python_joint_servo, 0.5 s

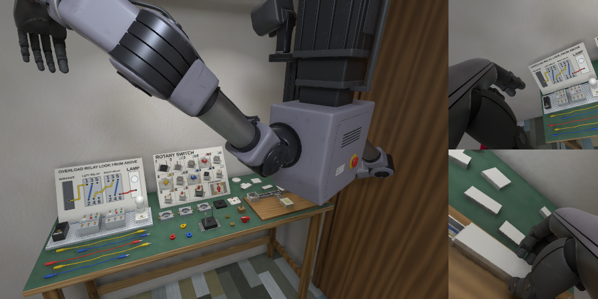R joints -36 48 113 7 -42 54, 339 -474 48, 2 0 -100, 95 -30 2, 24, tips 14 28 124, 22 67 125, 5 67 125, -12 43 55, -28 40 50. L joints 12 129 59 -45 86 156, 371 564 739, 0 0 -100, -100 0 0, 96, tips 15 12 123, 26 -105 124, 5 -106 125, -16 -106 122, -40 -102 103. Torso joints 697. Base. Camera -294 642 746, 70 -62 -35, -66 -75 1
right.servo_j([-0.629, 0.829, 1.969, 0.131, -0.738, 0.936])
right.gripper.move(0.024)
right.move_thumb(0.014, 0.028, 0.124)
right.move_index(0.022, 0.067, 0.125)
right.move_middle(0.005, 0.067, 0.125)
right.move_ring(-0.012, 0.043, 0.055)
right.move_little(-0.028, 0.040, 0.050)
left.servo_j([0.205, 2.243, 1.032, -0.789, 1.494, 2.727])
left.gripper.move(0.096)
left.move_thumb(0.015, 0.012, 0.123)
left.move_index(0.026, -0.105, 0.124)
left.move_middle(0.005, -0.106, 0.125)
left.move_ring(-0.016, -0.106, 0.122)
left.move_little(-0.040, -0.102, 0.103)
torso.move(0.697)
base.move(0.000, 0.000, 0.000)

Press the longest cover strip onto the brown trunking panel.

right.servo_j([-0.615, 0.804, 1.965, 0.127, -0.750, 0.920])
right.gripper.move(0.009)
right.move_thumb(0.018, 0.056, 0.114)
right.move_index(0.021, 0.053, 0.120)
right.move_middle(0.005, 0.052, 0.119)
right.move_little(-0.027, 0.039, 0.051)
